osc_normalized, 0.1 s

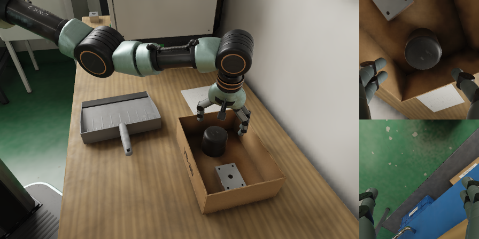R 544 -237 799, 0 0 -100, 0 100 0, 126, tips 0 -75 146, 12 74 147, -12 74 147. L 657 435 924, -3 17 -98, -98 -18 0, 101, tips 0 60 145, 12 -59 147, -12 -59 147. Camera 774 -35 1368, -34 64 -68, 86 50 4

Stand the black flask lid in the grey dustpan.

[-0.002, 0.001, -0.008, 0.000, 0.000, 0.000, -1.00, 0.000, 0.000, 0.000, 0.000, 0.000, 0.000, 0.000, 0.000, 0.000, 0.000, 0.000, -0.009, 0.000, 0.000, 0.000, -0.61, 0.000, 0.000, 0.000, 0.000, 0.000, 0.000, 0.000, 0.000, 0.000]
